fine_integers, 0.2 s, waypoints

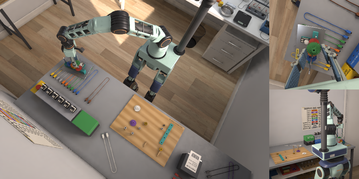R 421 -438 145, 0 0 -100, 79 61 0, 50. Base. Camera 781 187 1173, -39 -14 -91, -56 82 11
42112,-43847,14473,13925,28152,31,5004,0,0,0

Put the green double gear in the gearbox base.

42099,-43956,14178,13930,28145,23,4416,-7,5,-4
